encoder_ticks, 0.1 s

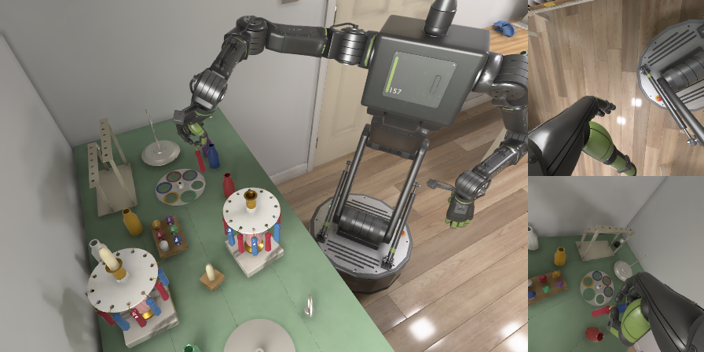R joints 109 58 -111 74 72 -99 108, 512 -508 1028, 0 12 -99, -9 -99 -12, 3, tips 19 34 106, 18 59 108, 6 45 62, -10 43 56, -22 42 51. L joints -32 31 -14 126 16 -103 33, 84 267 698, -78 7 -62, -62 -20 76, 96, tips 15 12 123, 21 -106 124, 4 -106 125, -13 -107 122, -28 -104 102. Torso joints 426. Base. Camera 1033 -8 1630, -61 -32 -73, -46 89 -1
3290,2706,789,2891,2869,923,3273,3,19,34,106,18,59,108,6,45,62,-10,43,56,-22,42,51,1680,2406,1894,3485,2226,876,2428,96,15,12,123,21,-106,124,4,-106,125,-13,-107,122,-28,-104,102,426,0,0,2048

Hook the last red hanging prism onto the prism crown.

3256,2641,795,2873,2903,893,3387,0,18,37,104,19,54,106,6,44,63,-11,44,55,-22,42,51,1680,2406,1894,3485,2227,876,2428,96,15,12,123,21,-106,124,4,-106,125,-13,-107,122,-28,-104,102,426,0,0,2048
